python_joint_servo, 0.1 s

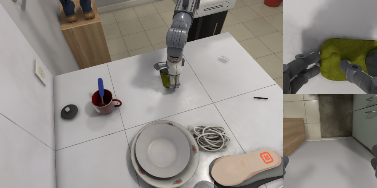R joints -20 106 261 0 -106 -70, 668 46 257, 0 0 -100, 0 100 0, 126, tips 0 -75 146, 12 74 147, -12 74 147. L joints 55 84 106 0 -85 26, 351 594 25, 0 1 -100, -15 -99 -1, 29, tips 0 24 146, 12 -23 147, -12 -23 147. Torso joints 607. Camera 599 1068 696, -12 -56 -82, -96 29 -6
right.servo_j([-0.345, 1.844, 0.261, -0.003, -1.845, -1.226])
right.gripper.move(0.126)
right.move_thumb(0.000, -0.075, 0.146)
right.move_index(0.012, 0.074, 0.147)
right.move_middle(-0.012, 0.074, 0.147)
left.servo_j([0.956, 1.473, 0.106, -0.004, -1.475, 0.460])
left.gripper.move(0.029)
left.move_thumb(0.000, 0.024, 0.146)
left.move_index(0.012, -0.023, 0.147)
left.move_middle(-0.012, -0.023, 0.147)
torso.move(0.607)

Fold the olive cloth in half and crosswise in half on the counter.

left.servo_j([0.957, 1.469, 0.106, -0.004, -1.470, 0.460])
